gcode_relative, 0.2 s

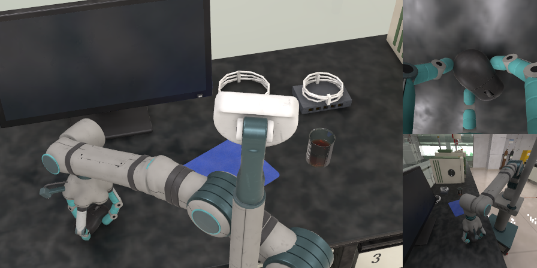R 53 687 894, -12 -3 -99, 91 39 -12, 66, tips 0 -41 178, 41 25 179, -34 19 177. Camera -666 -102 2312, 58 37 -73, 53 -85 0

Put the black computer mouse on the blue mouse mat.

G91 G1 X1.6 Y0.0 Z11.1 A0.0 B0.0 C0.0 S51.3
M100 (index) 0.2 -1.1 0.0
M100 (middle) 1.3 1.5 0.0
